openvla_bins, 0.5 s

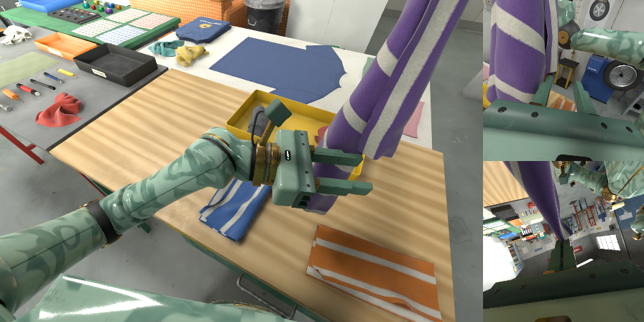R 187 -201 133, -92 17 34, -14 69 -71, 2. L 169 18 305, 99 11 -2, -9 78 -62, 40. Base. Head 10 52. Camera 1406, 0 -62 -79

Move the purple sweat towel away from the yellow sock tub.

128 128 128 128 128 128 11 133 118 136 128 128 128 93 128 128 128 128 128
